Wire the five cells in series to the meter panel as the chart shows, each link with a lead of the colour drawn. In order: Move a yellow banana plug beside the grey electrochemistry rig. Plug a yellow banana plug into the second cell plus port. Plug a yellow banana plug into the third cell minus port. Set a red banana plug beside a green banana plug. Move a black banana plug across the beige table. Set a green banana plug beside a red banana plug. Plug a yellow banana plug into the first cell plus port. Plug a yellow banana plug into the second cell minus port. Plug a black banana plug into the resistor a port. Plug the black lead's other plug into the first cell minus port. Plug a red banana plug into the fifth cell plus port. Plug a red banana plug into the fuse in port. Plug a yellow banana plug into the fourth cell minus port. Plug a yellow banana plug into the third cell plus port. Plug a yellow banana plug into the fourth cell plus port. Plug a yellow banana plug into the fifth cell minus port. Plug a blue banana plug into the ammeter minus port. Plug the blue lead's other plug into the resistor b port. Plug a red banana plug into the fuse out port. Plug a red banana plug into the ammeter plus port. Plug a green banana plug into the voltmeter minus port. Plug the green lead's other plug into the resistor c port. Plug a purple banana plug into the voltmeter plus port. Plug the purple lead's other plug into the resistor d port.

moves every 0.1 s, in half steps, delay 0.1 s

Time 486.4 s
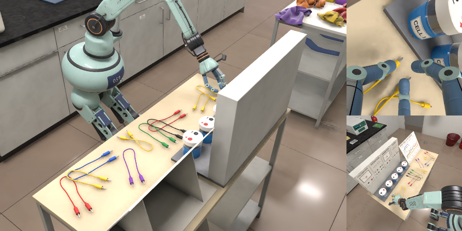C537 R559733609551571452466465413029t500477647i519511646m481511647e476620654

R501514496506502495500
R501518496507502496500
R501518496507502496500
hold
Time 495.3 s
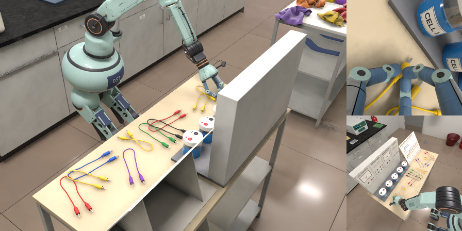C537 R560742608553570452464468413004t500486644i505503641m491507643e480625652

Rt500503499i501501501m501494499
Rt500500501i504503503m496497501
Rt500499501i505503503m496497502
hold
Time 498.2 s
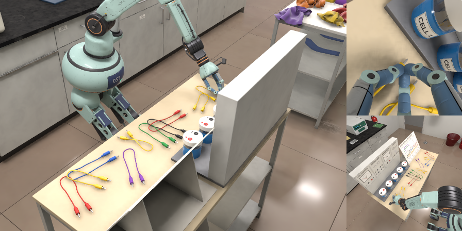C537 R560738608553570452464468413000t500492648i507504648m493504648e478623653

Rt500504497i494497496m506497496
Rt500496499i502501498m498501498
Rt500489499i510506499m490505499
Rt500488500i511506500m489506500
hold
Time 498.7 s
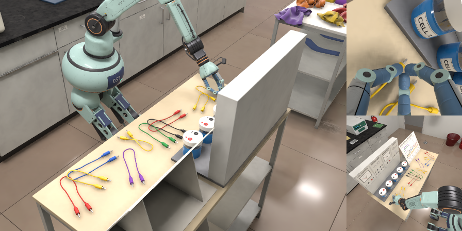C537 R560738608553570452464468413014t500484646i513507646m487507646e478623652

Ri505503501
hold
Rt500499500
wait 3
R502504501
R502508501
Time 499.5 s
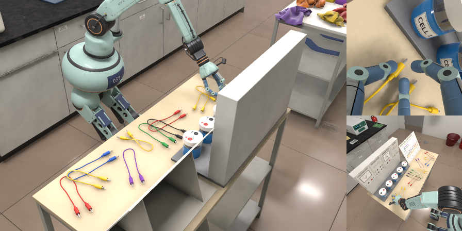C537 R560738608553570452464468413025t500479647i518510647m483510647e478623652

R502510499
R502508499
R502506501
R500506500
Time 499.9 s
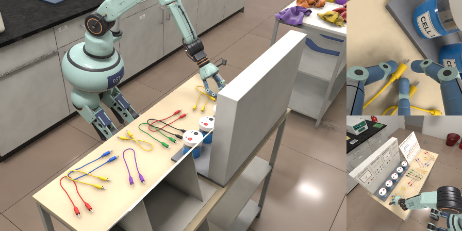C537 R560740608553571452464468413025t500479647i518510647m483510647e479624652

R500506500
R498506499
R500504500
R500504500
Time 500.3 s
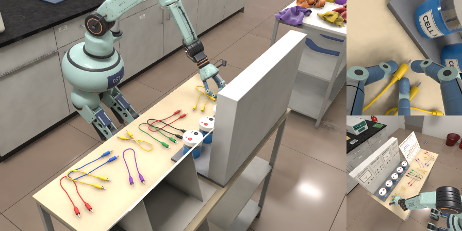C537 R560741608553570452464468413024t500480646i518510647m483510647e480625652

R500506500m499500500
hold
Rm498500500
hold
Rt500498501
hold
Rm497499501
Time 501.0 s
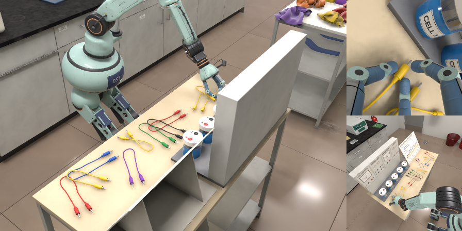C537 R560741608553570452464468412024t500480646i518510647m483510646e480625652

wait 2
R499506498t500500501i497499499m500499500
Rt500504499i493496497m505496498
R501506498t500506498i491495496m507495497
Rt500505498i492495497m507495497
Rt500503499
hold
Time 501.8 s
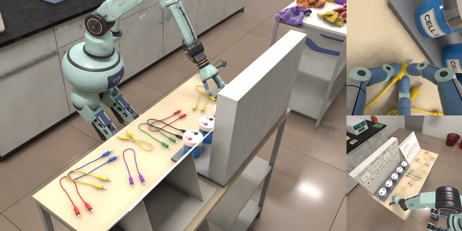C537 R560742608553571452464468412010t500485645i509505643m488507644e480625652

Rm502498499
Rt500500501i502501502m500499501
Ri503502502m499499501
Rm500498500
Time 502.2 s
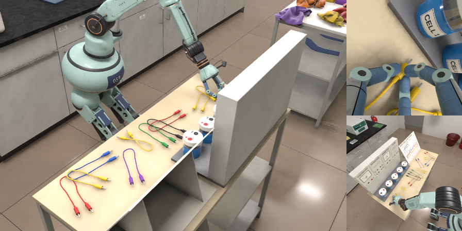C537 R560741608553570452464468412010t500486645i508505644m488508645e480625652

R501502498t500501500i501500500m502497499
Ri499499499m503497498
Rt500502499i498499499m504496498
Rt500503498i496498498m505496497
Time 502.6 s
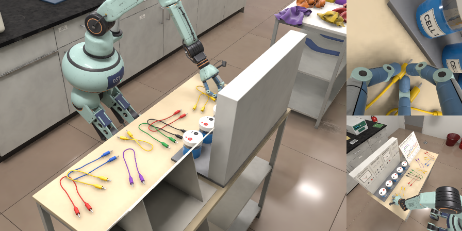C537 R560741608553570452464468412010t500486645i510505644m488508645e480625652

R500498500
R500496500t500504499
R502492501t500502500i501501501m502497499
R502490501t500501500i503502502m500498500
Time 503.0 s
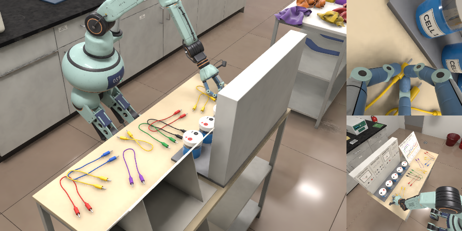C537 R560741608553571452464468412007t500486645i506504643m489508645e480625652

R500490500
R500488500m501497499
R500486500m501497499
R499486502
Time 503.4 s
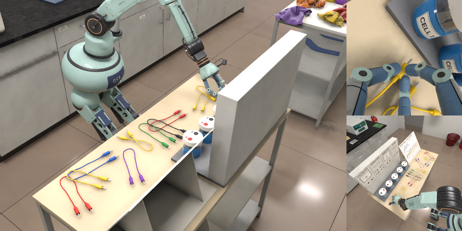C537 R560738608553570452464468413010t500485646i509505645m488507645e478623652

R499490502
R500494500
hold
hold
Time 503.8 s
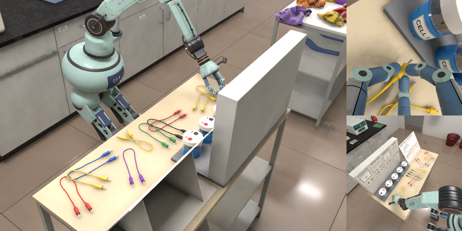C537 R560736608553570452464468412010t500485646i509505645m488507645e478622653

hold
Rt500504499i498499500m503497499
Ri498499499m504497498
hold
Ri498499499m504496498
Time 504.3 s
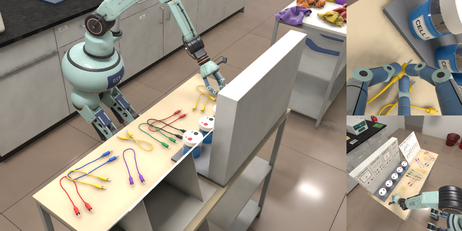C537 R560737608553570452464468413009t500486646i508505644m488507646e478622653

hold
Rt500504498
hold
hold
